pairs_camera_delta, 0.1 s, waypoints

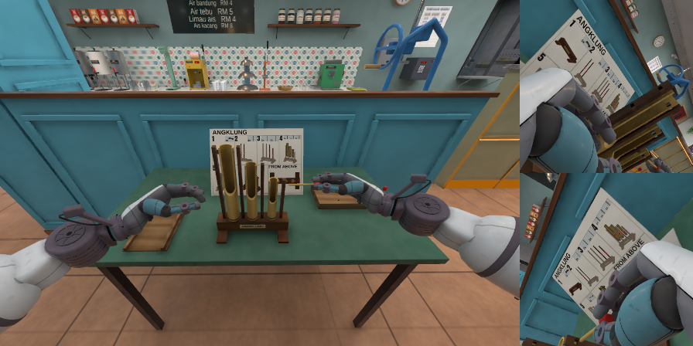R 181 38 534, -100 0 2, 2 -39 92, 2, tips 22 47 153, 34 71 154, 9 69 154. L -175 74 472, 100 0 1, 1 55 -84, 20, tips 21 -38 153, 30 -78 154, 5 -78 155. Base. Head 0 33. Camera 522, 0 -84 -55

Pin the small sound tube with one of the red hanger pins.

R: position x=-8 y=+1 z=+1 rotation rx=+0.0 ry=+0.0 rz=+0.2 grip=-2 thumb thumb_x=+2 thumb_y=+9 thumb_z=-2 index index_x=-1 index_y=-6 index_z=-2 middle middle_x=+0 middle_y=-4 middle_z=-2 | L: position x=+0 y=+0 z=+0 rotation rx=+0.0 ry=-0.3 rz=+0.5 grip=+1 thumb thumb_x=+0 thumb_y=+0 thumb_z=+0 index index_x=+0 index_y=+0 index_z=+0 | base forward=+0 left=+0 turn_left=+0.0 | head pan=+0.7 tilt=+0.5
